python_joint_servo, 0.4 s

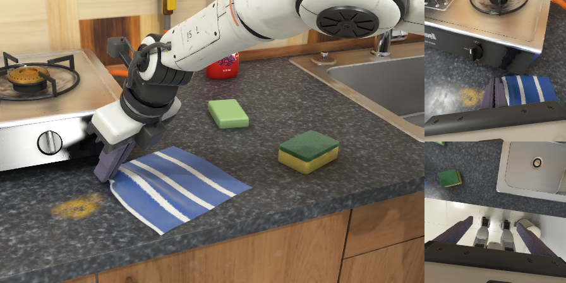R joints 106 4 -77 90 -74 104 -90, 370 46 232, 0 0 -100, 0 -100 0, 128. L joints -56 115 18 71 106 -28 27, 553 645 20, 49 22 -85, 45 -89 3, 3. Torso joints 353. Camera -199 817 473, 80 -38 -46, -41 -91 4
right.servo_j([1.843, 0.074, -1.345, 1.571, -1.292, 1.808, -1.579])
right.gripper.move(0.128)
left.servo_j([-0.982, 2.011, 0.315, 1.238, 1.847, -0.482, 0.467])
left.gripper.move(0.003)
torso.move(0.353)

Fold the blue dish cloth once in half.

left.servo_j([-0.733, 2.036, 0.195, 1.401, 1.690, -0.596, 0.562])
left.gripper.move(0.000)
